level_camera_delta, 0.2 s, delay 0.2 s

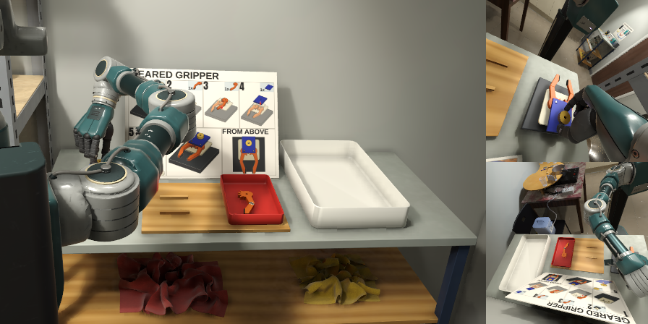R -316 574 1239, -1 100 0, -26 0 -97, 17, tips 16 24 125, 15 69 126, 6 44 71, -10 41 62, -22 40 56. Base. Camera 656, 3 41 91, 100 -7 0

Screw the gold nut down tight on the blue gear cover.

R501498501500447498499t500500500i500500500m500500503r500500503l500500503 B500500500
